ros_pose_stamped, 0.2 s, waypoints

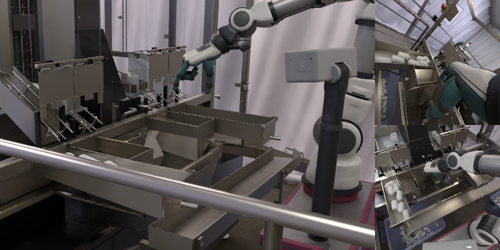R 664 75 205, 22 -5 -97, 71 69 12, 57, tips 15 -2 124, 15 96 125, 6 44 74, -10 40 66. Camera 71 1223 441, 45 -86 -26, -88 -47 3
pose: {position: {x: 0.6638, y: 0.0753, z: 0.2054}, orientation: {x: 0.394, y: 0.912, z: 0.020, w: 0.112}}
gripper: {position: 0.0570}
thumb: {thumb_x: 0.0152, thumb_y: -0.0021, thumb_z: 0.1241}
index: {index_x: 0.0148, index_y: 0.0959, index_z: 0.1251}
middle: {middle_x: 0.0061, middle_y: 0.0439, middle_z: 0.0742}
ring: {ring_x: -0.0099, ring_y: 0.0402, ring_z: 0.0662}

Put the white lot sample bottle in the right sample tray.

pose: {position: {x: 0.7134, y: 0.1517, z: 0.1805}, orientation: {x: 0.254, y: 0.954, z: 0.033, w: 0.155}}
gripper: {position: 0.0563}
thumb: {thumb_x: 0.0153, thumb_y: -0.0021, thumb_z: 0.1241}
index: {index_x: 0.0145, index_y: 0.0956, index_z: 0.1258}
middle: {middle_x: 0.0061, middle_y: 0.0440, middle_z: 0.0743}
ring: {ring_x: -0.0098, ring_y: 0.0402, ring_z: 0.0663}
